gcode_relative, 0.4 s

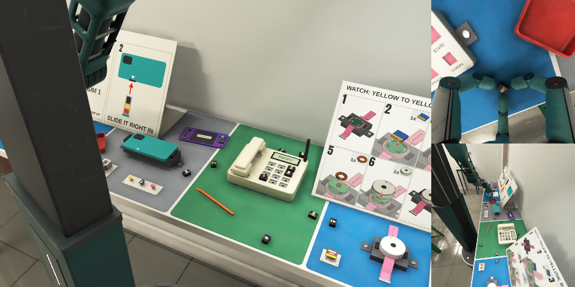R 37 453 4, 0 0 -100, -66 -76 0, 33, tips 0 -25 137, 21 12 137, -21 12 136. Base. Camera -268 -554 734, 55 57 -61, 72 -69 0

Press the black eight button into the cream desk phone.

G91 G1 X-0.1 Y0.3 Z0.9 A0.0 B0.0 C0.0 S21.7
M100 (thumb) 0.0 6.0 -1.0
M100 (index) -5.3 -2.7 -0.9
M100 (middle) 4.7 -2.1 0.0
